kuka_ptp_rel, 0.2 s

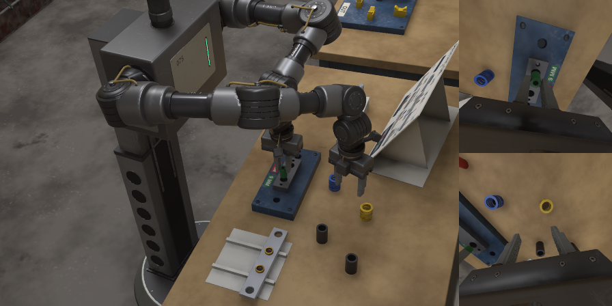R joints 100 -4 -118 58 -70 23 -101, 621 -51 131, 0 1 -100, 96 -27 0, 62. L joints 100 -6 -109 104 -68 5 114, 409 -24 104, 0 1 -100, -100 -8 0, 21. Torso joints 794. Base. Camera 967 -1171 1304, -41 63 -66, 88 47 -10

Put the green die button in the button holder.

R: PTP_REL {A1 0.05, A2 0.42, A3 0.19, A4 0.58, A5 0.06, A6 -0.26, A7 0.15}
L: PTP_REL {A1 -0.40, A2 -0.56, A3 -0.33, A4 -0.65, A5 0.13, A6 -0.24, A7 -0.10}
L: GRIP(0.0)
